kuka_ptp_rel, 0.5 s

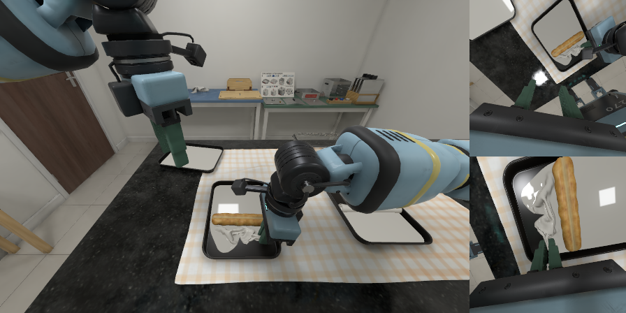R joints 128 33 -94 120 -83 77 -3, 410 -68 24, 0 16 -99, 100 1 0, 6. L joints 146 29 -80 99 118 -106 28, 438 105 243, 1 -4 -100, -75 -66 1, 46. Torso joints 370. Base. Head 0 35. Camera 216 0 389, 82 0 -57, 0 -100 0

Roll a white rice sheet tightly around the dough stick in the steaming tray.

R: PTP_REL {A1 -1.21, A2 3.10, A3 1.25, A4 1.54, A5 -0.22, A6 -2.67, A7 -1.45}
R: GRIP(6.6)
L: PTP_REL {A1 -5.64, A2 -0.36, A3 0.07, A4 6.95, A5 -3.97, A6 4.94, A7 -14.50}
SET_torso({t1 -1.3})
